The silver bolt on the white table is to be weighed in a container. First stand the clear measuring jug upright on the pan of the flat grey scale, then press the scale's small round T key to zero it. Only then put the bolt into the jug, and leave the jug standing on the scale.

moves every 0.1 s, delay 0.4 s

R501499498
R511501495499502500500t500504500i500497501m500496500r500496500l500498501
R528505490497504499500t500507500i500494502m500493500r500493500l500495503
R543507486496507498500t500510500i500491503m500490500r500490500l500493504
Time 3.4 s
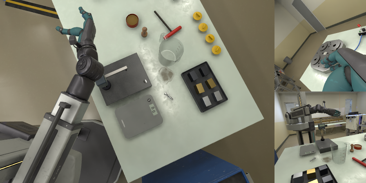C582 R439660341421523556560521577093t515490622i521603619m504605623r487605619l472601598e451648267

R550508485495509498500t500511500i500490503m500489500r500490500l500493503
R552509484493511498500t500511500i500489502m500489500r500489500l501493503
R553510483492512497500t500511500i500489501m500489500r500489500l501493503
R553510483492513497500t500510500i500489501m500489500r500489500l500494502
R552511484492514497500t500507500i500489500m500489500r500489500l500493502
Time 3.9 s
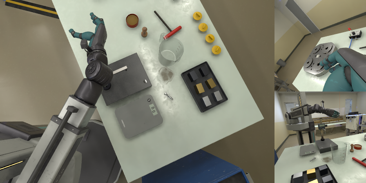C582 R452663337425527561566523571083t515499622i521596621m504597623r488597620l472596602e457648264

R551513484491514497500t500506500i500489500m500489500r500489500l500492502
R550515484491515497500t500505500i500491500m500489500r500489500
R550518484491515496500t500506500i500496500m500495500r500495500l500494502
R549521485491515496500t500507500i500496500m500496500r500496500l500493501
R547523486490515496500t500507500l500492501
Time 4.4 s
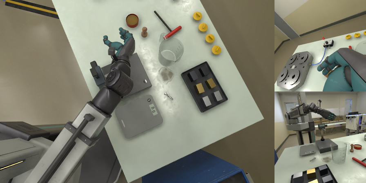C582 R480670329442540571581529550051t515513622i521579623m504579623r488580620l472585605e471647258

R546525486490515496500t500501499i500495499m500497499
R546527486491515496500t501514495i499490498m500494498
R546528487491515497500t500502500i500501500m500499500
R546528487492514497500t500506499i500499500m500499500
R545528487492513497500t501511497i500496499m500498499
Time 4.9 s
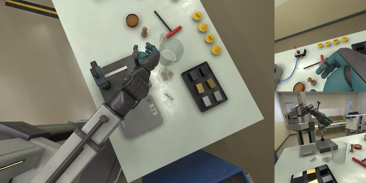C582 R507681322465555575593530522033t515522622i521570623m504571623r488571620l472574607e481649256

R543530489492512497500t500497501i500503500m500502500
R542531492493511497500m500503501
R533530498495509497500t499491503i500506501
R522527503496506498500
R511518504497504499500
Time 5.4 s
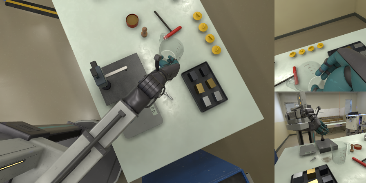C582 R532697315486568572596527494017t516534619i521564622m504567622r488570620l472572608e493657259

R504508502
hold
hold
hold
hold
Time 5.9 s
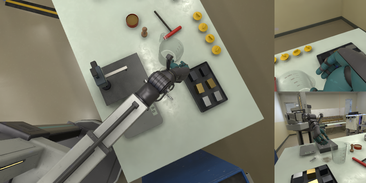C582 R546711315496573568595523481030t515525622i521570623m504570623r488570620l472572608e502668265

R501499499
hold
R501499498
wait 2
R502500501
R507504509
R512508517
R514512522501500500500
R514514523
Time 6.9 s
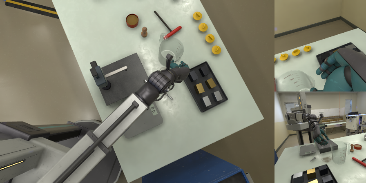C582 R546711315497574568595522481030t515525622i521570623m504570623r488570620l472572608e502668266

R513516520
R510517515
R507516510
R505514507
R503512505
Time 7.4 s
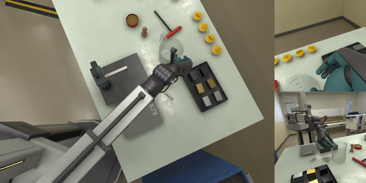C582 R551716325496573568596523481030t515525622i521570623m504570623r488570620l472572608e508673275

R502510503
R501505500
hold
hold
hold
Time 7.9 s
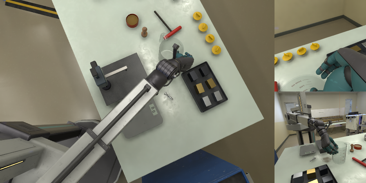C582 R555725331496573568596523481030t515525622i521570623m504570623r488570620l472572608e511680281

Rt500503500m500498500r500497500l500496500
Rt500506500i500497500m500495500r500494500l500493500
Rt500506500m500495500r500494500l500493500
Rt500505500i500497500m500495500r500494500l500494500
Rt500505500i500497500m500495500r500494500l500496500
Rt500504500i500497500m500495500r500494500l500496500
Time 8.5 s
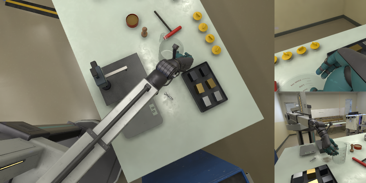C582 R555726331497573568595523481028t515526622i521570623m504569623r488569620l472570608e512682281

Rt500505500i500497500m500495500r500494500l500496500
Rt500504500i500496500m500495500r500494500l500496500
Rt500504500m500495500r500494500l500496500
Rt500504500i500496500m500495500r500495499l500496500
Rt500505500i500496499m500494500l500495499
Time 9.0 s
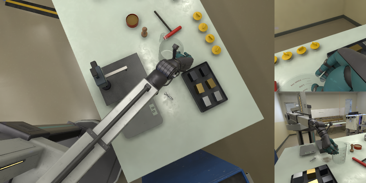C582 R555726331497573568595523481014t515534622i521565623m504561623r488559620l472562608e512681281

Rt499500500i500496499m500499500
Rt500500499i500497499m500500499
Ri500501500
Rl500501500
hold
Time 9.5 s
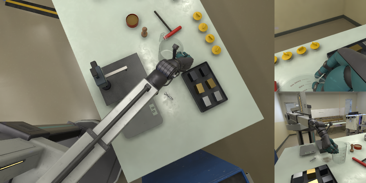C582 R555726331497573568596522481004t515538623i521559622m504555624r487552619l472555607e512681281

Ri500501501
Rl500501501
Rt501514494i500498499m500496498r500503500l500502501
Rt503526487i500491497m501492496
Rt502518492i500495498m500494497r500501500
Rt502517493i500496499m501491496r500498499
Rt502519491i499493498m501490496
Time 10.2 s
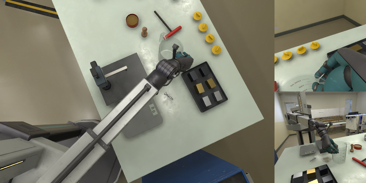C582 R555726331497573568596522481005t515538622i521560622m504556623r487552619l472555607e512681281

Rt503523488i499490497m501489495r501497499
Rt504526485i499488496m500487494
Rt504529482i500487495m500486493r501498499
R501498499t505530480i500486494m501485492
R500490499t505531480i500485494m502485492r500498499l500499500
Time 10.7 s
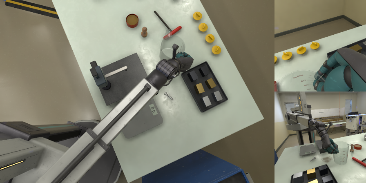C582 R555726331497573568596522481000t516543621i520557621m505556623r487553618l472557607e511682281

R499479496500499500500r500499500
R494471489500495500500
R489468480500491500500
R484469470501488501500
R480474463501486501500
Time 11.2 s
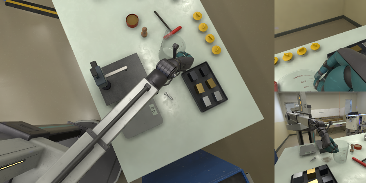C582 R555723331497573568596522481000t516544620i521557621m501555622r488550617l472556607e511680282

R477479459501484501500
R475483457500482501500
R475486457500481501500t504530481i499483494m504485493r500499500
R475489458500480501500
R476493458500480501500
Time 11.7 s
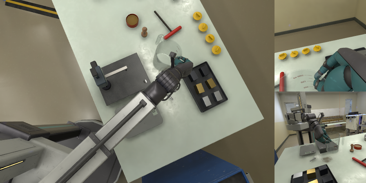C582 R546708318484573566598522500000t516544620i521557621m501555622r488550618l472556607e508667267

R476497457501480501500
R475501457501481501500
R474505457500481501500
R474509457499481501500
R475511457500482501500
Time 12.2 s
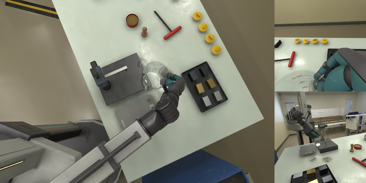C582 R531703295462574556592522533000t516543621i522556621m504555623r488550618l472556607e505661242

R476515459500483501500t502530482
R478519463500485502500
R484522472499488502500
R490523481499492501500
R495521490499495501500
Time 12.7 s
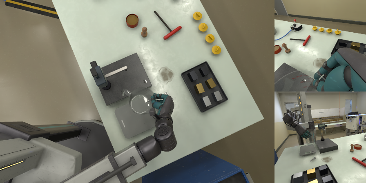C582 R517707272446574541576521561000t516543621i522556621m504555623r488550618l472556607e502664222

R499517496500497501500
R501509498
hold
R500499498499500500500
hold
